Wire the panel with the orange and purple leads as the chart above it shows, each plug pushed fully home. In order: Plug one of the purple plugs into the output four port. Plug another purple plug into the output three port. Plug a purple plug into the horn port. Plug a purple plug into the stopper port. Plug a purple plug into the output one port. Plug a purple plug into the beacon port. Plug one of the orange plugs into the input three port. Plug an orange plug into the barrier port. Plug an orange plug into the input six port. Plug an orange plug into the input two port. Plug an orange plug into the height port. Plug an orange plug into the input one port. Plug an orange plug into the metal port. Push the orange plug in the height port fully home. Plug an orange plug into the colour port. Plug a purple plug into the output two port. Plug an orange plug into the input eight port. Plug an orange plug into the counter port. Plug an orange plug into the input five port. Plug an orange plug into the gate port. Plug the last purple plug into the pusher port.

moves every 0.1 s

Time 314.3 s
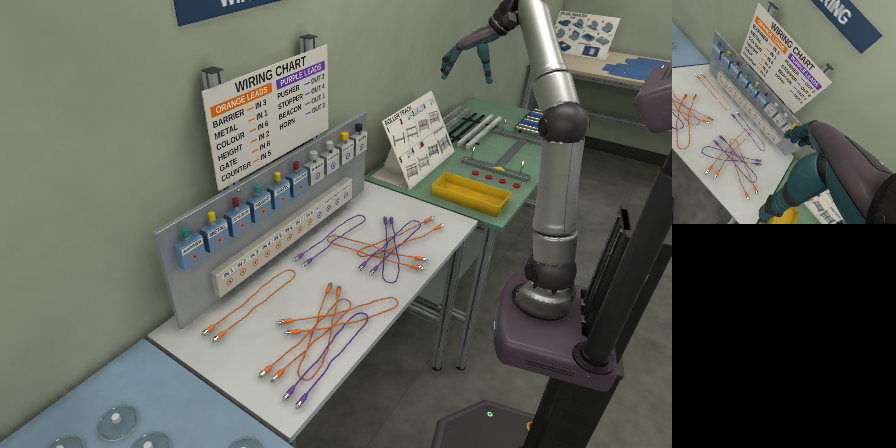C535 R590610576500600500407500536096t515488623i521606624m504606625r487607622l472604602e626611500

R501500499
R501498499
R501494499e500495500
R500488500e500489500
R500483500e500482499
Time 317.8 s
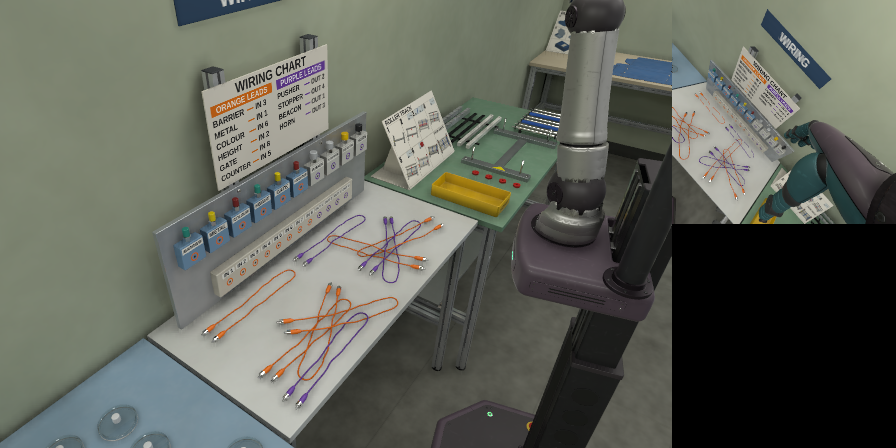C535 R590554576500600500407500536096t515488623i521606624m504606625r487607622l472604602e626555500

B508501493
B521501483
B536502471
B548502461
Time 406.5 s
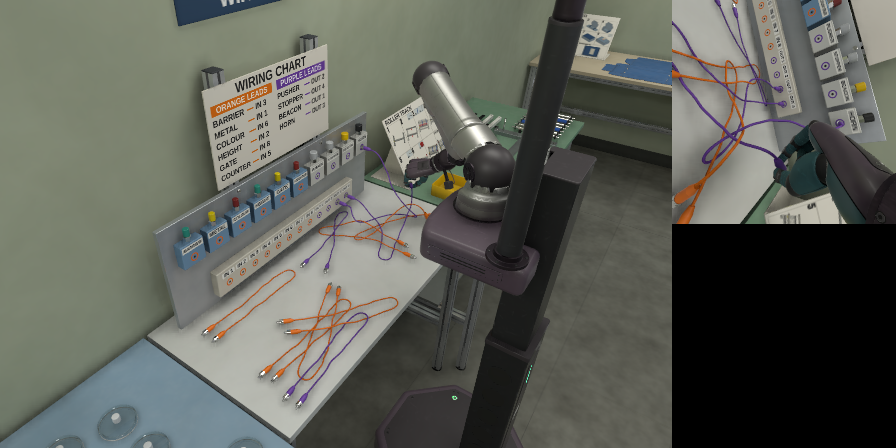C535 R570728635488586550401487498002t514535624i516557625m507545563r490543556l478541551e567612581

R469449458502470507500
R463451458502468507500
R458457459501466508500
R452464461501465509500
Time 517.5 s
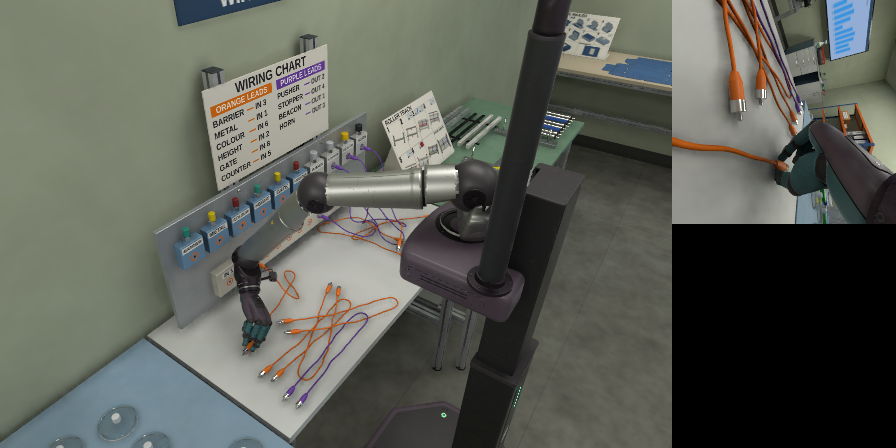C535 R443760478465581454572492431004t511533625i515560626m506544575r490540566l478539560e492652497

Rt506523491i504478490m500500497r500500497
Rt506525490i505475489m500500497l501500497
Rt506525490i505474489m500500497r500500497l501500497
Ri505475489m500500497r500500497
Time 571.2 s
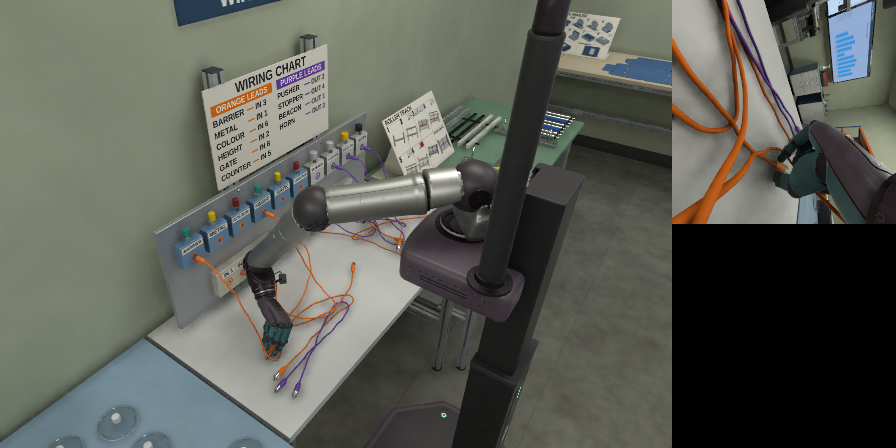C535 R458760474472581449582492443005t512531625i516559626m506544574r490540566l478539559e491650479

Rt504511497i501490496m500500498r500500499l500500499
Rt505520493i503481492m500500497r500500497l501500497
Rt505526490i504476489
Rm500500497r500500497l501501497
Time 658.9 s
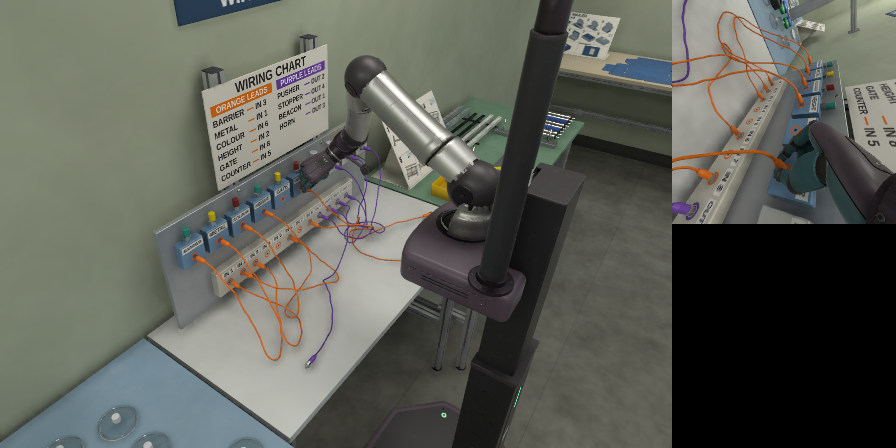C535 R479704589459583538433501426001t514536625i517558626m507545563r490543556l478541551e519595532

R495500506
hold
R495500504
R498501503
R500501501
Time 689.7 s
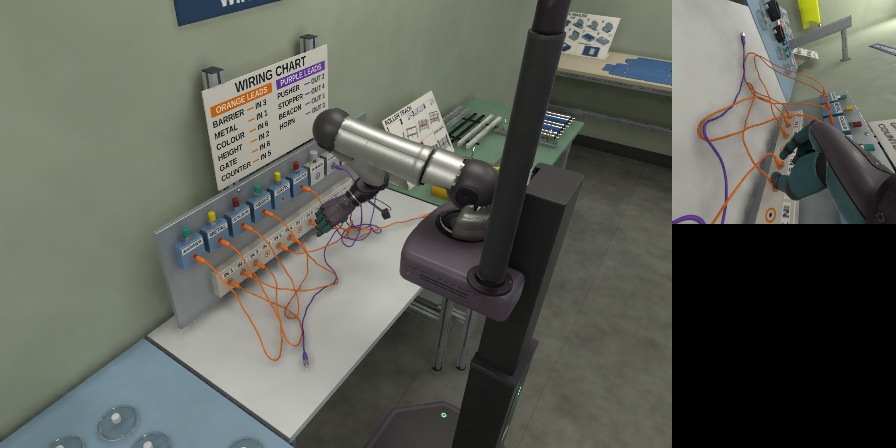C535 R495727562449582525440486421011t515528625i515565626m506544574r490540566l479539559e501624524

R578493499502505502500e527498541
R574497512505515505500e537497551
R567500526509526508500e551493559
R559503536513534510500e552498555
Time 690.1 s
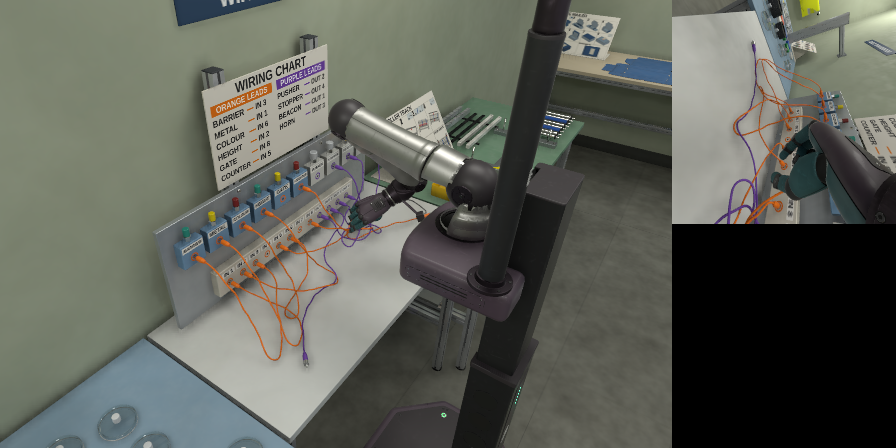C535 R520726565449578536430487430011t515528625i515565626m506544574r490540566l479539559e512623539

R553503543515539509500
R552503546515541507500
R552504549514542504500
R552507552512543502500
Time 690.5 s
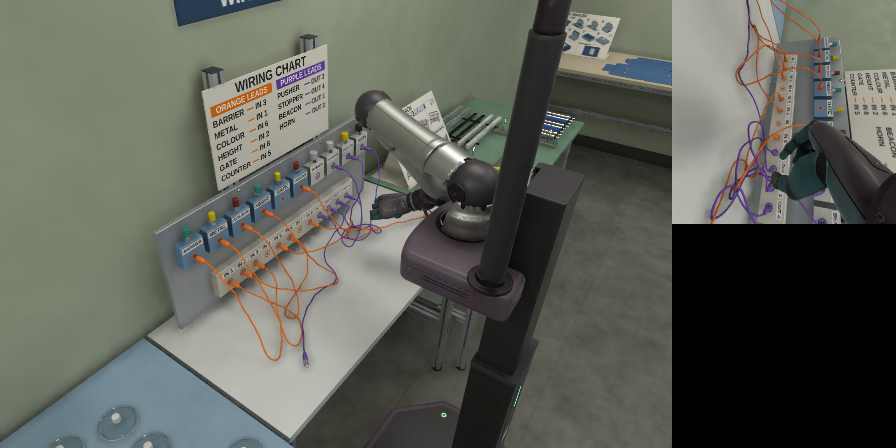C535 R538726583467565568406488467011t515528625i515565626m506544574r490540566l479539559e529624554

R552509555507543500500
R554511557502543499500
R554510558496542499500
R552508558491541501500
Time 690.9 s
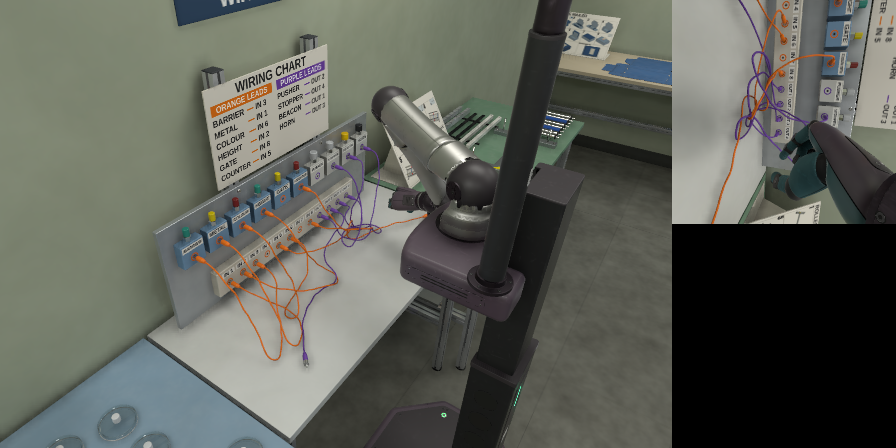C535 R558730603506562578402489515011t515528625i515565626m506544574r490540566l479539559e539623560

R549506558487539503500
R548506557484538506500
R543508552485535508500
R538513545488531508500
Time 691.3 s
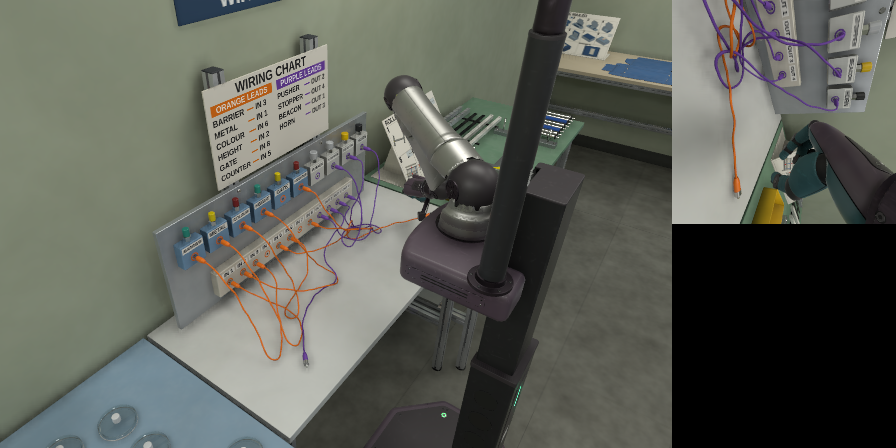C535 R575733622533575558419491558011t515528624i515565626m506544574r490540566l479539559e548617562

R528520533491525507500
R518527521494519505500
R509530511497513503500
R504529504499509501500
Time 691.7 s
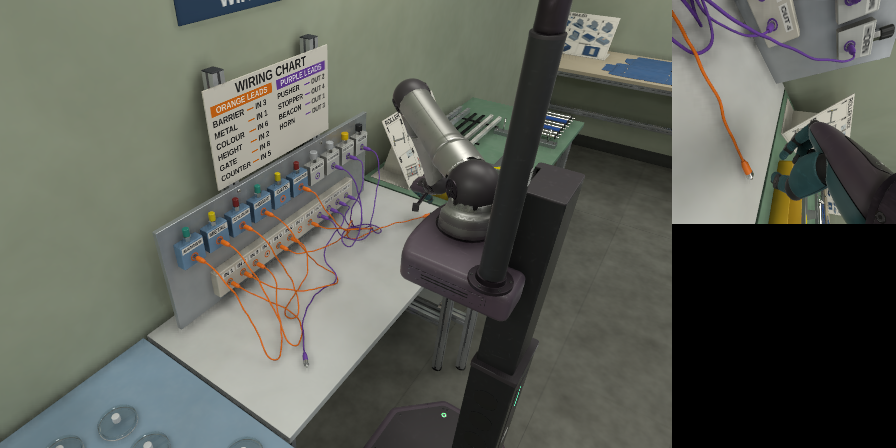C535 R584742630540582541437492577011t515528625i515565626m506544574r490540566l479539559e552622565

R501523501500505500500
hold
hold
hold
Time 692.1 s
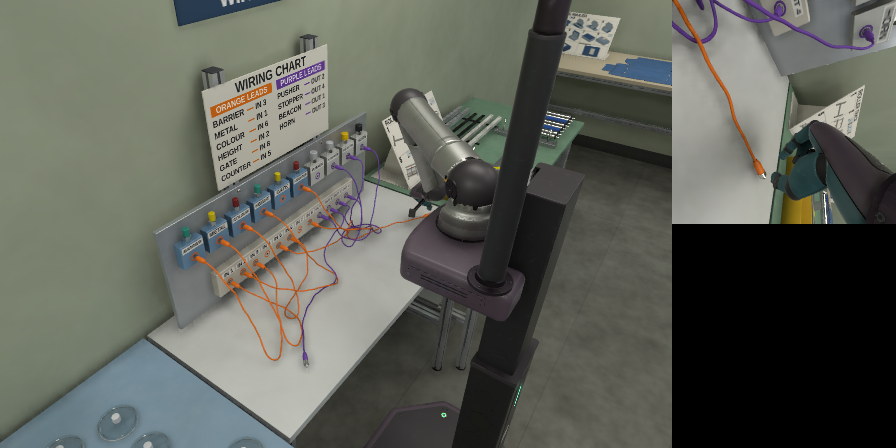C535 R584748631542582539441492580011t515528625i515565626m506544574r490540566l479539559e551627566

hold
hold
R500500498
R499499498
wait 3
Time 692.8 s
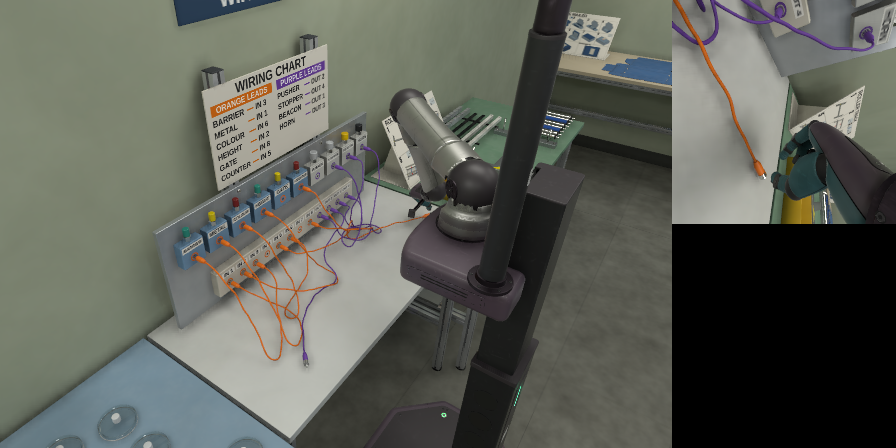C535 R584748630542582540440492580011t515528624i515565626m506544574r490540566l479539559e551627566

R503507502
R505516505
R508525506
R508528506
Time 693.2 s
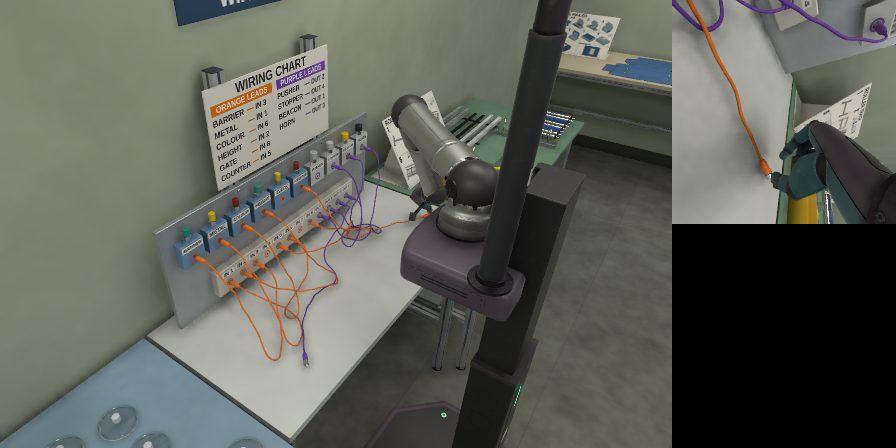C535 R585754632542582539440492580011t515528625i515565626m506544574r490540566l479539559e552632567

R506527503
R504523501
R501514499
hold
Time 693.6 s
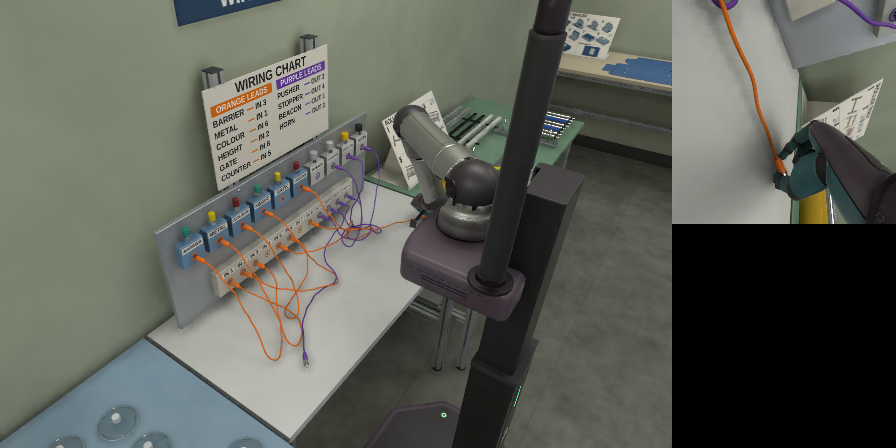C535 R586760633542582540441492580010t511530624i515565626m506544574r490540566l479539559e554639568

hold
Rt505499501
Rt506499501
Rt507498501
Rt505504501i501494500
hold
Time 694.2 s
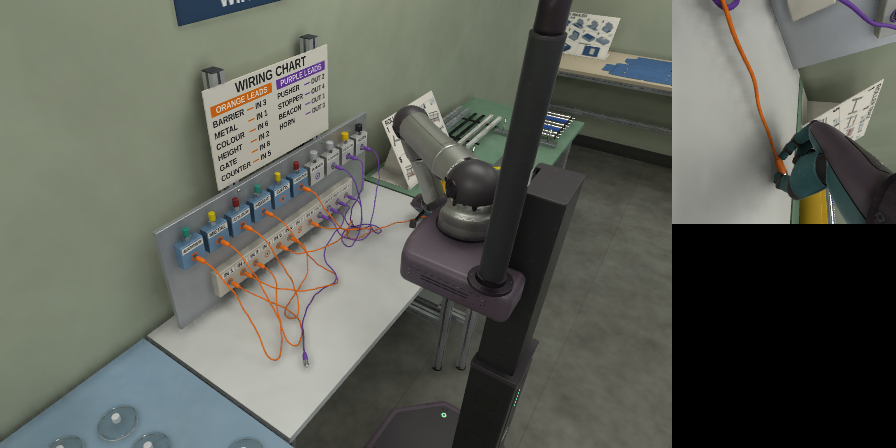C535 R586760633542581540441492580008t511530624i515563626m506544574r490540566l479539559e554640568

Rt504505500i501493499
Rt504507500i501492500
Rt504508500
Rt504506499i501495498
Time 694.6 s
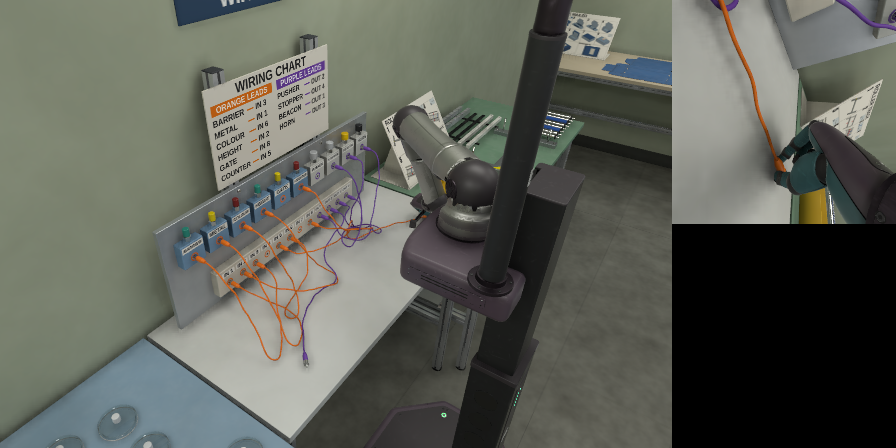C535 R586760633542581540441492580004t511533625i515559627m506544574r490540566l479539559e554640568

R502504499t505515495i503486494m500499498r500501498l500501498
Rt506524490i504477488m500500497r500500497l500500497
Rt506526489i505474487l501500497
Rt505526490i503474488m500500497r500500497l501501498
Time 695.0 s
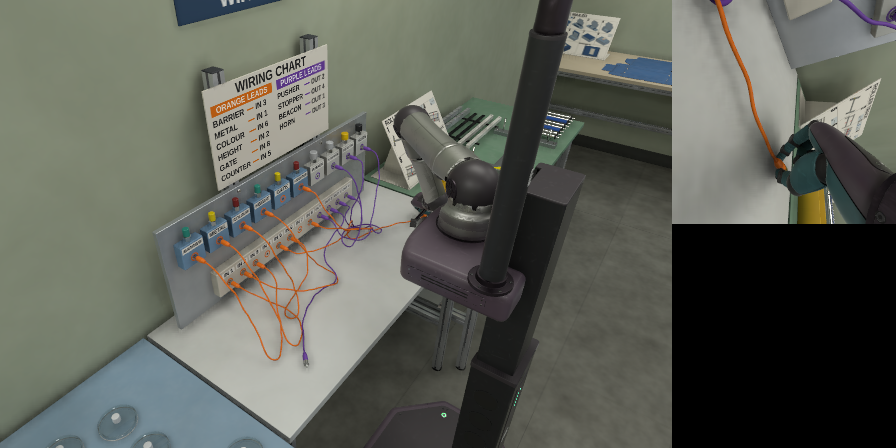C535 R586760634542581541441491580000t510536624i518558625m506544572r490540563l479539557e554640568

Rm500500497r500500497l501501498
R502500495t509529488i504471486m500500497l500500498
R503490493499498500500t510530487i505470485m500500497r500500497l500500498
R503477489499496500500m500500497l500500498
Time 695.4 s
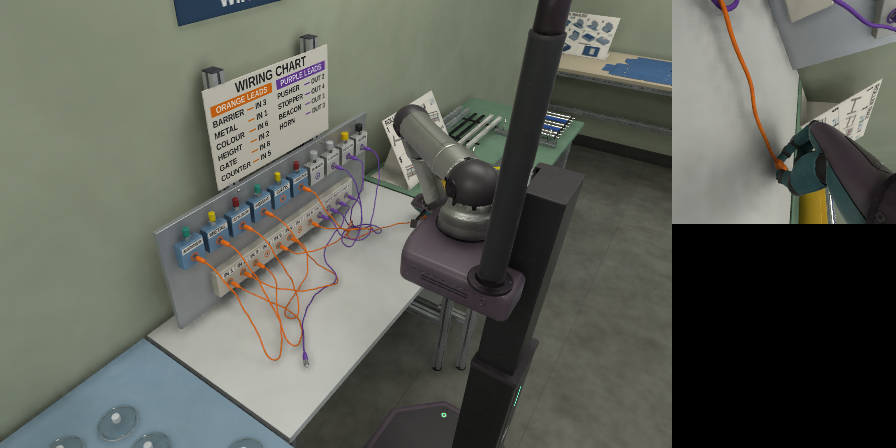C535 R587759633541582540440491579000t510535624i517557625m506544568r490540559l479540554e554639568

R503461486500493500500t510529488i505471486m500500497r500501497l500501498
R499453479499489499500t509521492i503479491m500500497l500501498
R493452471499484499500i503480492m500500497l500501498
R485455462499478499500t509524491i504477490r499501499
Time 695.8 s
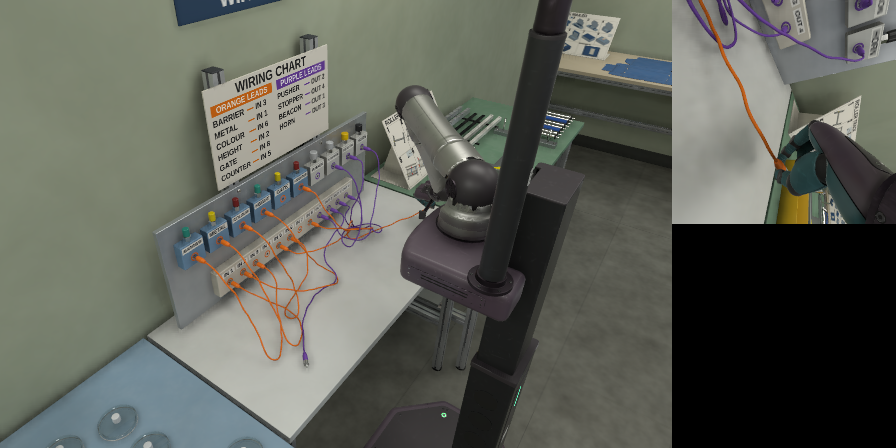C535 R586744626536581545429493570001t511535624i518557626m506544564r491541557l479541552e555625567

R477460453499472499500t508528489i504474488m500501498l500501499
R471463447499468499500t508530487i504471486r499501499
R467465444499466499500t508532486i506470485r500502499
R465465444500465499500
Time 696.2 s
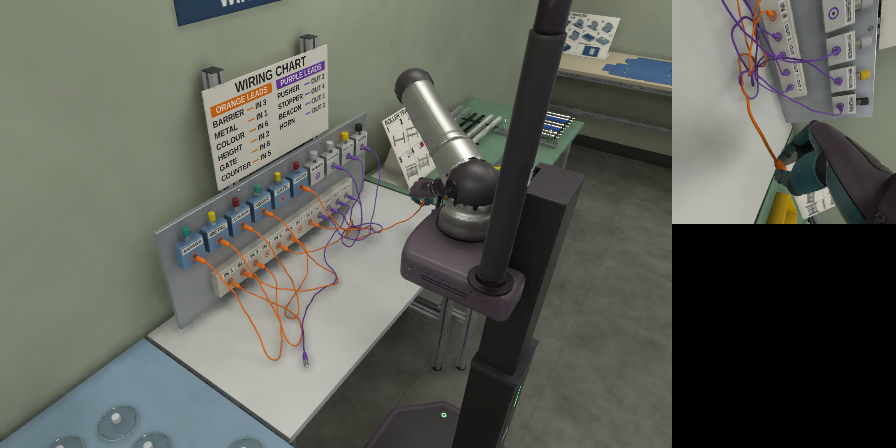C535 R576731609519581555409495540002t511535624i517557626m506545563r490543556l478542551e553613563

R463466445500465499500
R461467447500466499500
R458470448500467499500
R455472450500467499500
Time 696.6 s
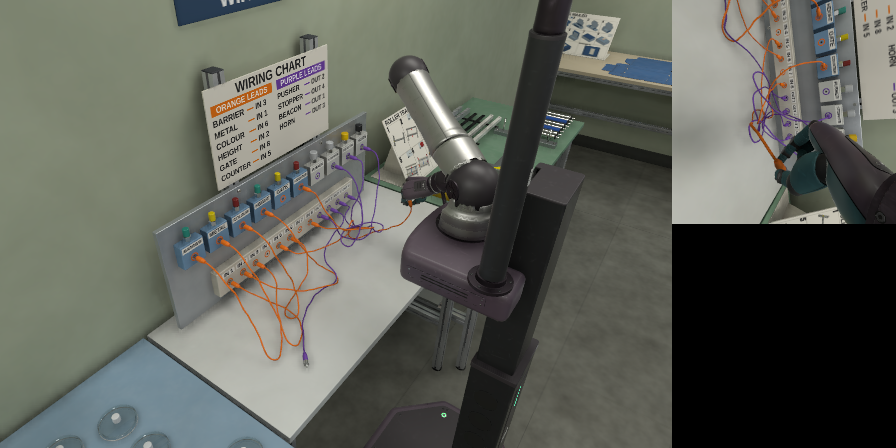C535 R561720591498581559400496502002t511535624i516557626m506545563r490543556l478542551e548603557

R452474453500468499500
R450475456500469499500
R449476456500470499500
R449477455500470500500e473476467
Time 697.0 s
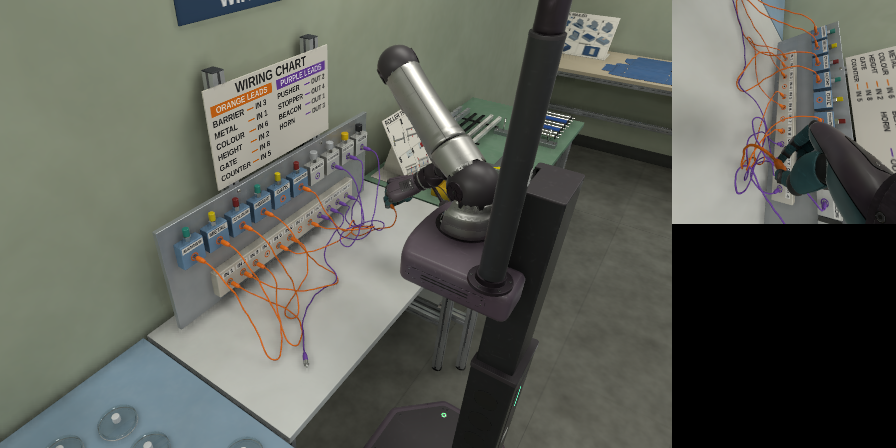C535 R543712576478581555406498466002t511535624i516557626m506545563r490543556l478542551e540594548

R449478455500471500500
R448479456500472500500
R445480459501473499500
R442482463501474499500
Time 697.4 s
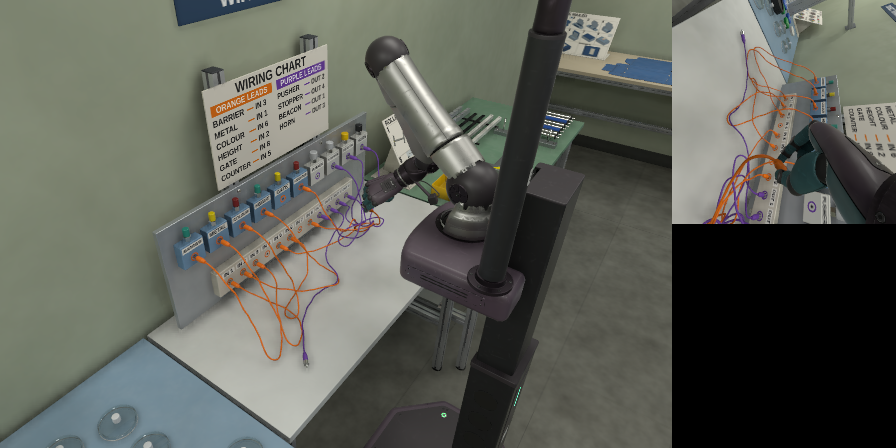C535 R525705561462581546422499437001t511535624i516557626m506545563r490543556l478542551e532585535

R439484470501475500500
R437486478500477500500
R437487488500481500500
R442490497500485500500t510532485i505471485
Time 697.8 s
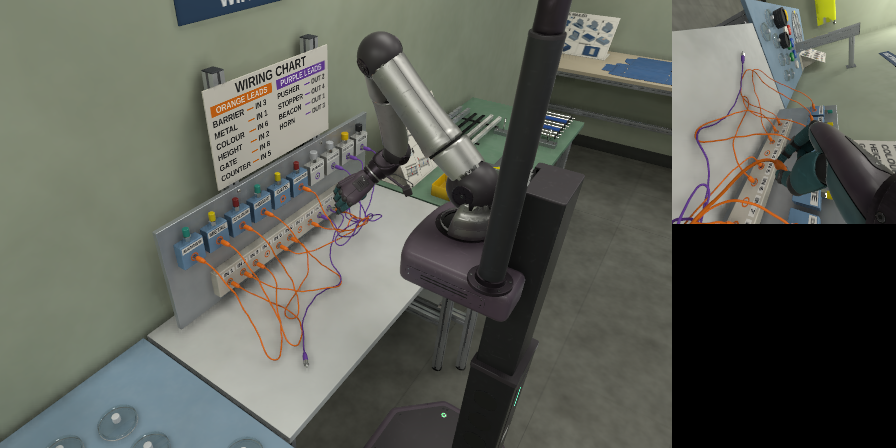C535 R503701553452581535441500419001t510535624i517557626m506545563r490543556l478542551e527580522

R449493504500490500500e486504486
R458497510500494500500
R464501514500496501500
R468504516
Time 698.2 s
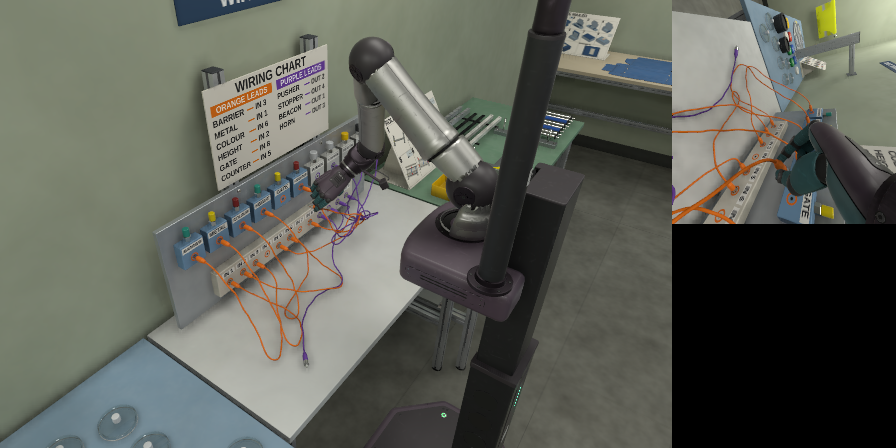C535 R487700556450581531448500415001t510535624i517557626m506545563r490543556l478542551e522582518

R471505519
R473505521t510529488i504474487
R473505522t510523491i503479490
R475505520t509515495i501487495
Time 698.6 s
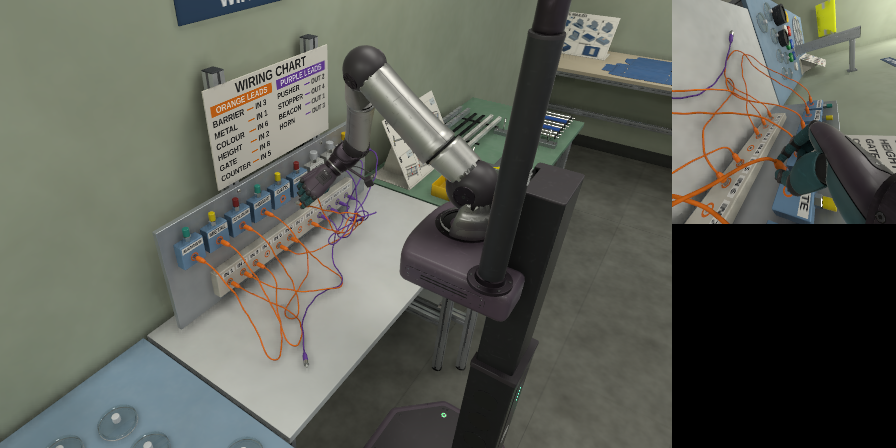C535 R477702563449580531448500415002t512534624i517557625m506545563r490543556l478542551e519587521

R479504516t509516495
R484503511
R489501507t505517494
R493499504
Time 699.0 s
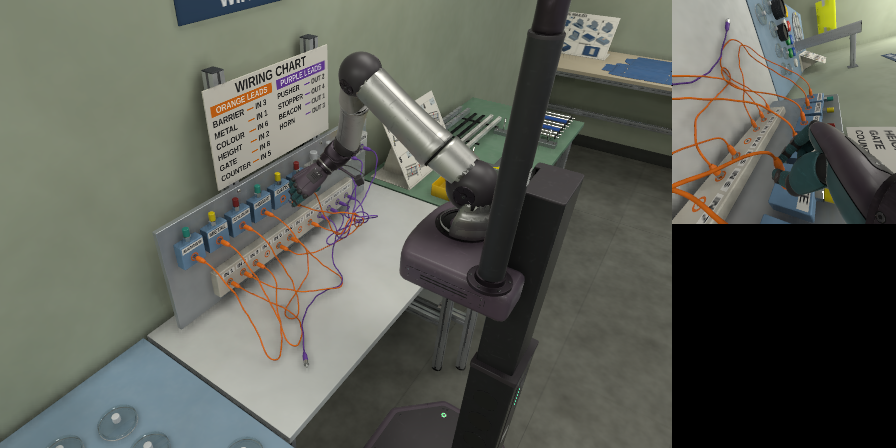C535 R471703567449580531448499415003t515533625i516557625m507545563r490543556l478542551e517591523

R495498503t502517494
hold
R499500501
R500500500
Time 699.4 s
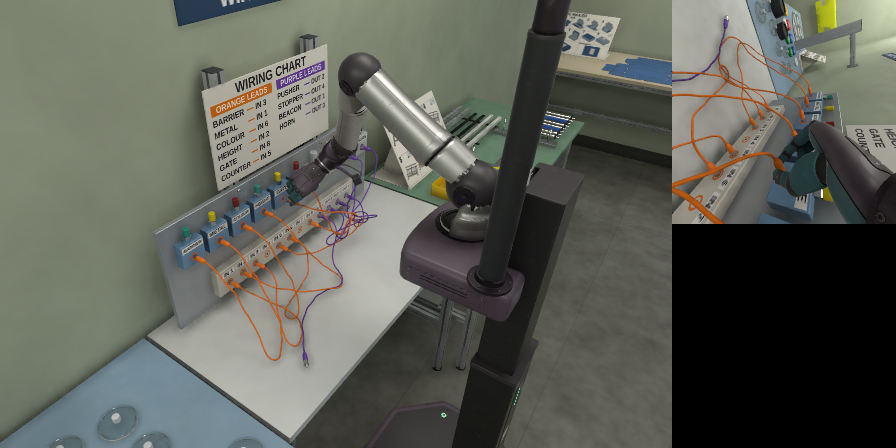C535 R470703568449580531448500415003t514533625i516557625m507545563r490543556l478542551e516591523

R500500500
hold
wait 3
Rt502517495
R502499500
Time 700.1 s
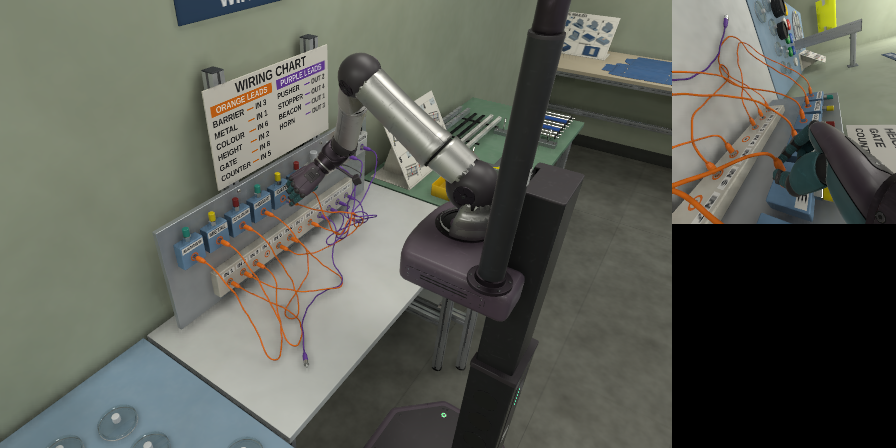C535 R470703568449580531448500415003t514533625i516557625m507545563r490543556l478542551e516591523

hold
hold
hold
R500500500500503499500
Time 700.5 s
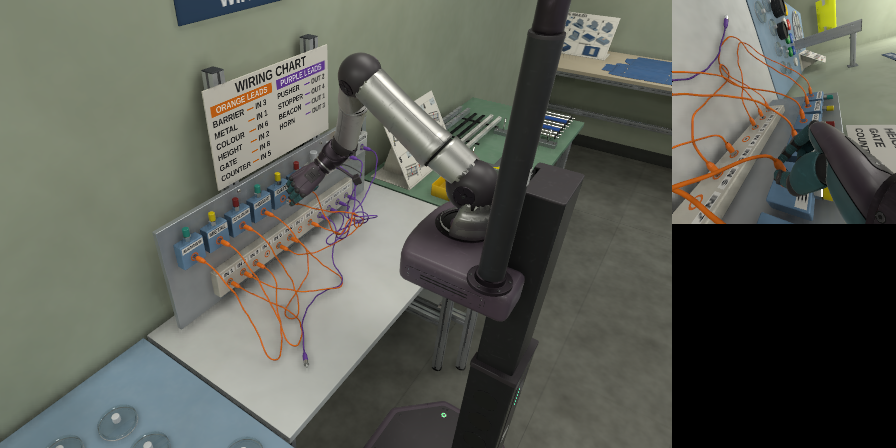C535 R470703568449580531448500415003t512533625i516557625m507545563r490543556l478542551e516591523

R498501500499506498500
R497501500499507498500
R497500500499507498500
R496499502499505499500
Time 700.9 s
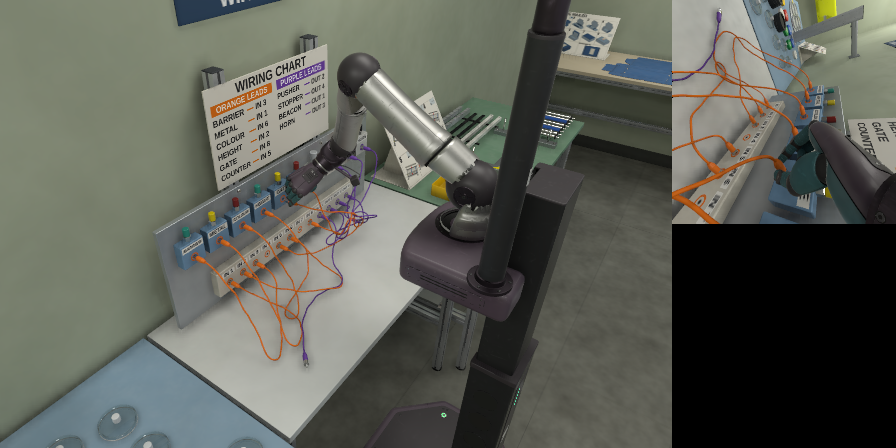C535 R469704568453582533442500419003t512533625i516557625m507545563r490543556l478542551e516591522

R495499503
R495499504
R495499504
R496498504
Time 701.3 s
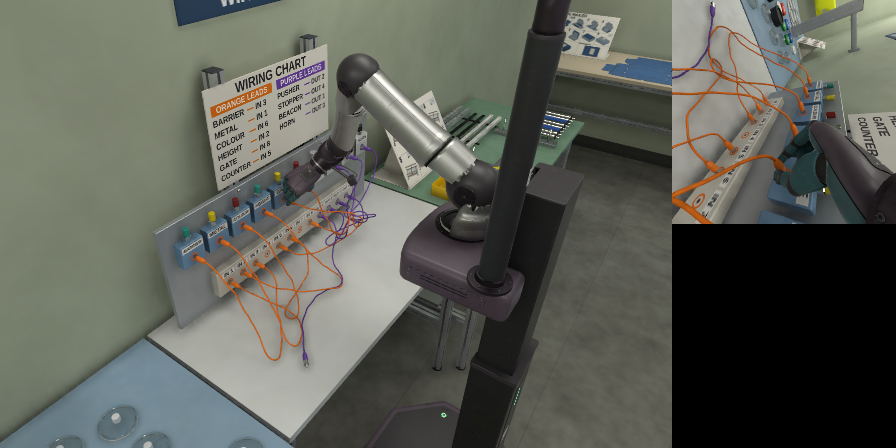C535 R467704569454582534440500420003t513533625i516557625m507545563r490543556l478542551e515591522

R495497505t503519494i503485495
R496498506t502522492i503482493
R495500506t502525491i504479491
R494501505t502527489i504476489
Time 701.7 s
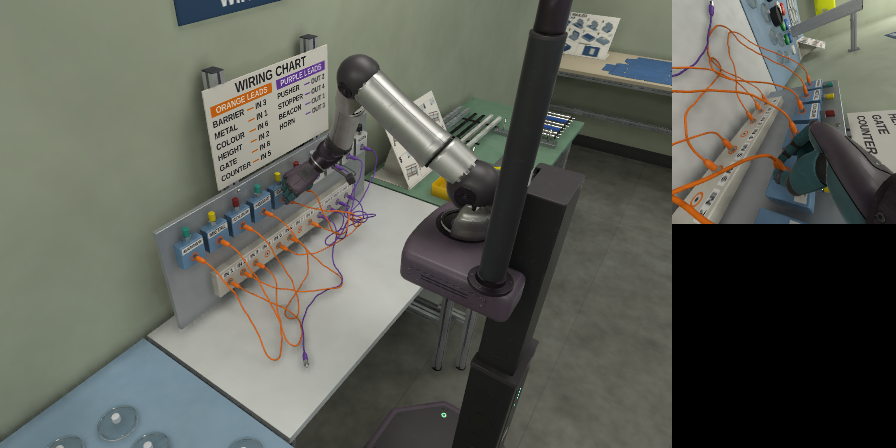C535 R467703570455582534440500420002t513534625i516557625m507545563r490543556l478542551e515592522

R493500504t503530487i505473487
R493498504t503533485i506471485
R494498504
R496499503t503532486
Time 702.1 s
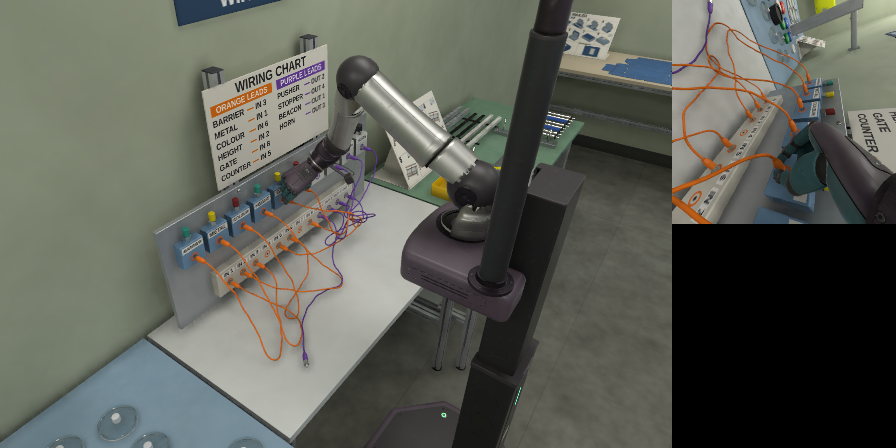C535 R466703571455583534440500420002t514534624i517557625m507545563r490543556l478542551e515593522

R497500503
hold
hold
R499500501
R501500500
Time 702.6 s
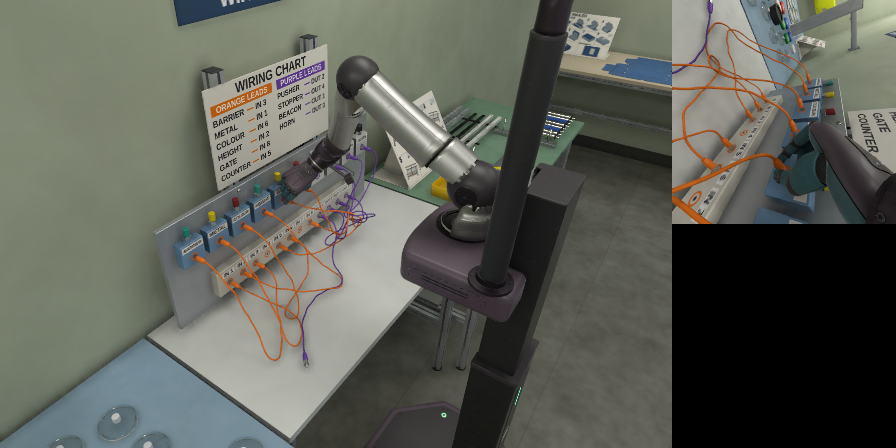C535 R466704571455582534440500420002t513534624i516557625m507545563r490543556l478542551e515593522

R501500499
hold
R500500500
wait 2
Rt501517494i503484494
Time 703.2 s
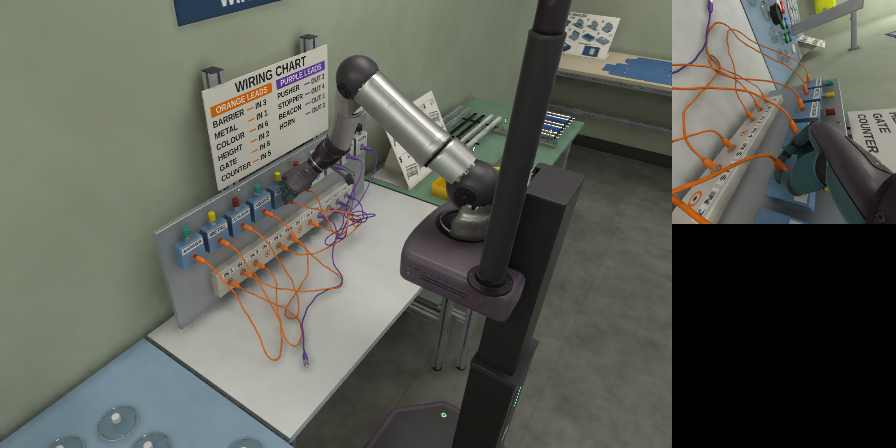C535 R466704571454582534440500420002t513534624i516557625m507545563r490543556l478542551e515592522

Rt501500500i500499500
Rt500498500i499502500
Rt500496500i499504500
Rt500493499i499508499m500500502r500499502l500499501
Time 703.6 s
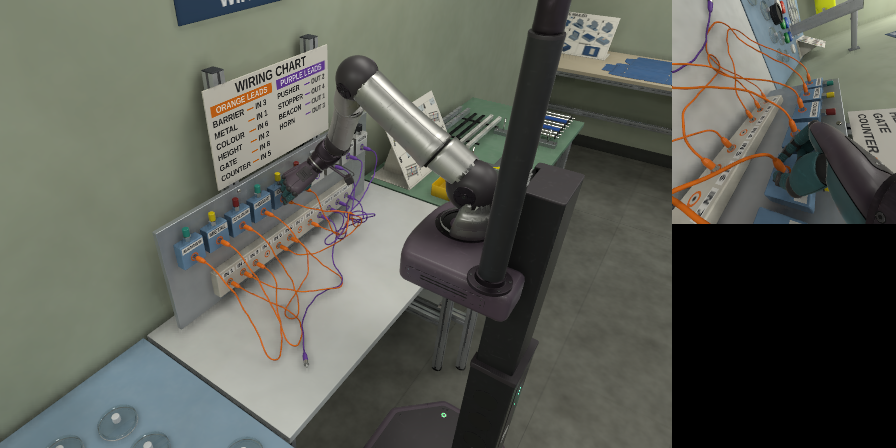C535 R465704571454582534440500420007t513531625i516560626m507545563r490543556l478542551e515592522

Rt501494499i499508499m500497504r500497503l501497503
Rt502497500i499505500m500500505r500499505l500499504
Rt502500500m500498505r500499503l500499503
Ri500499500m500500507r500501505l500501504
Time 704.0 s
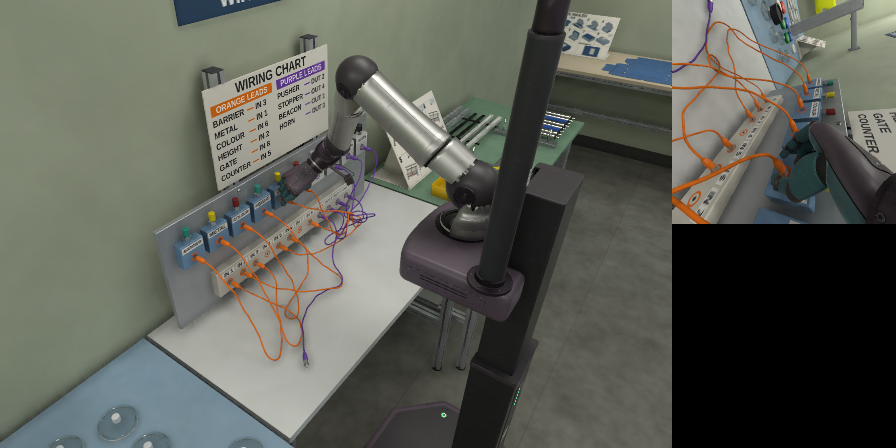C535 R465704571454582534440500420014t515527624i515567626m507543568r490541561l478540555e515592522

R503498499r500499505l501499504
R506494497t500501500i500499500m500501504r500499505l501499504
R512487493
R522481485m500500501
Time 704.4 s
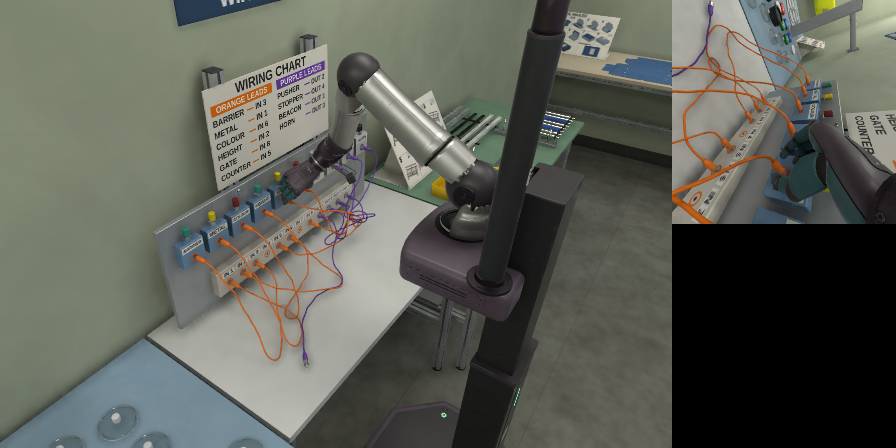C535 R468701570454582534440500420012t515528624i515566626m507543573r490540566l479539559e516591521

R534478475
R545479464
R554483454500499500500e520467478
R550488445500492500500
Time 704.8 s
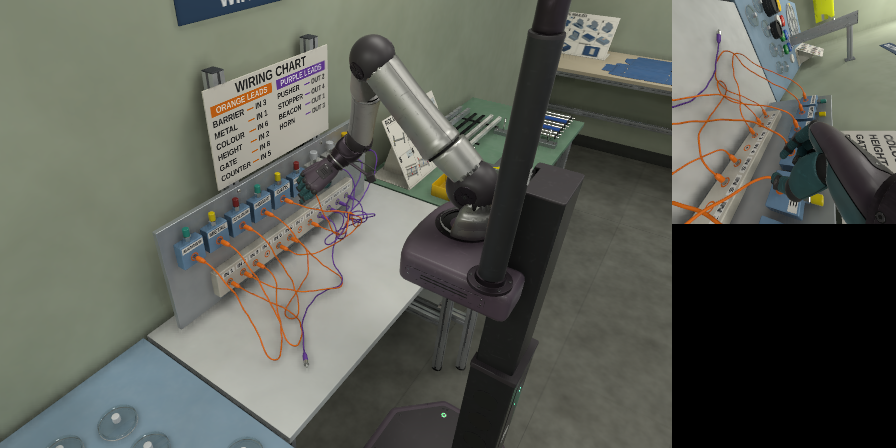C535 R483695557454582534440500420012t515528624i515566626m507543574r490540566l479539559e522580515

R538493438499480500500
R521498434498468500500
R507501433498460500500
R499505434497457500500
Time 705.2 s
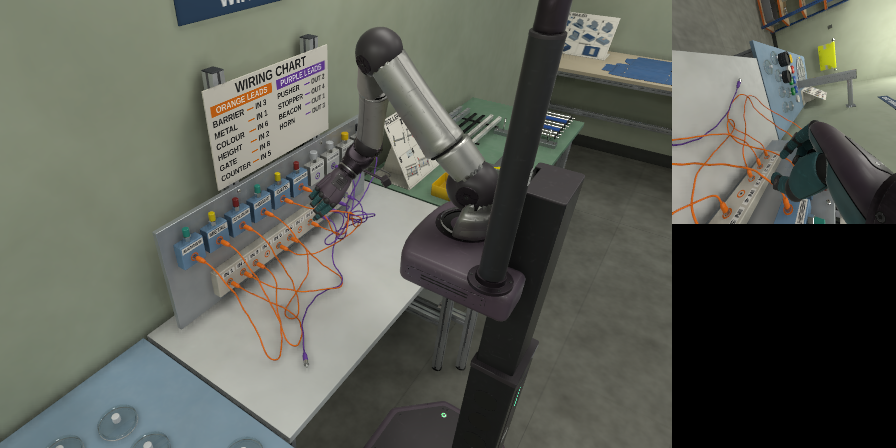C535 R489694535444582515473499404012t515528624i515566626m507543574r490540566l479539559e525575510

R495509435497455500500
R495515436497455500500
R493521436498454500500
R493528437498455499500
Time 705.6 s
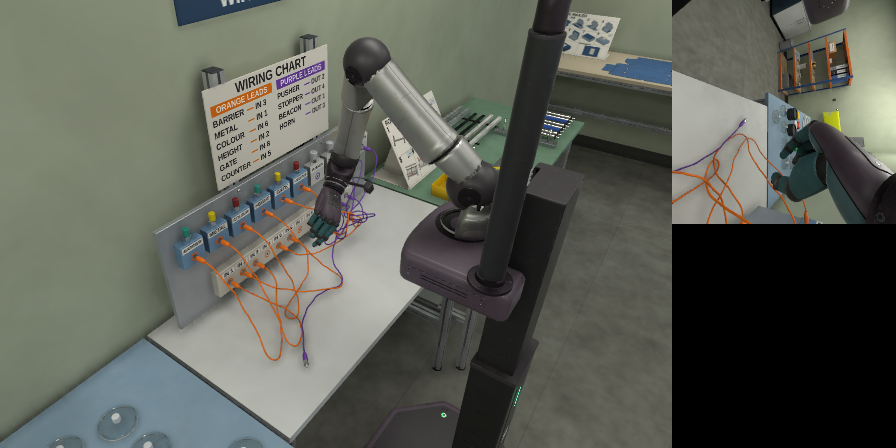C535 R487699511445582483525496403012t515528624i515566626m507543574r490540566l479539559e519579506

R493535437498456499500
R494543439498457499500
R493552442498459499500
R492557445498461499500e460555469
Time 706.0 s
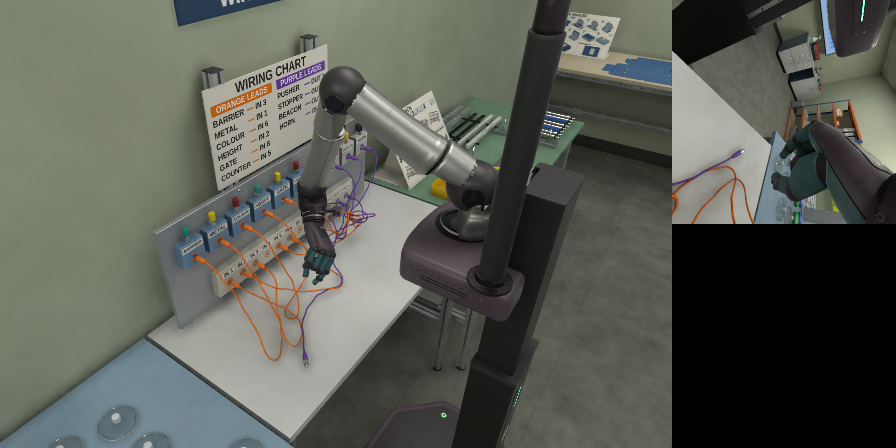C535 R485715490462582457569494428012t515528624i515566626m507543574r490540566l479539559e506591499

R492558447499462499500e463558465
R493554452499466499500
R494549461500472499500
R496544473500479500500
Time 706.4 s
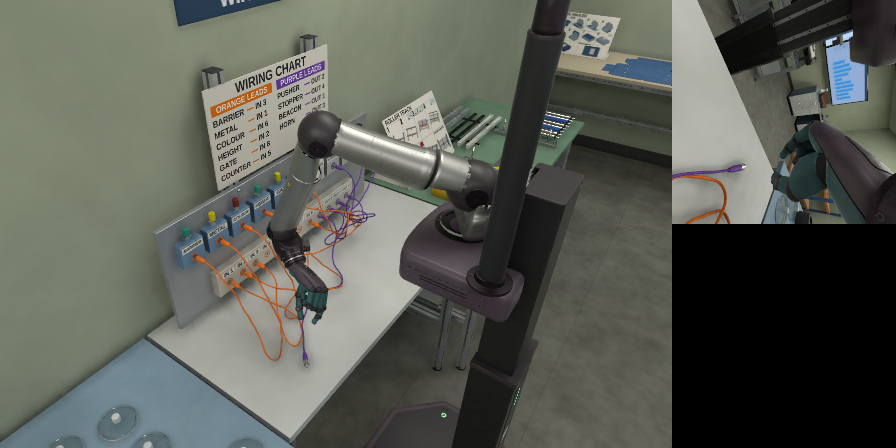C535 R483733473483582445591492460012t515528624i515566626m507543574r490540566l479539559e495610488

R497541482500485500500
R498537490500489500500
R499533495500493500500
R499524499500496500500
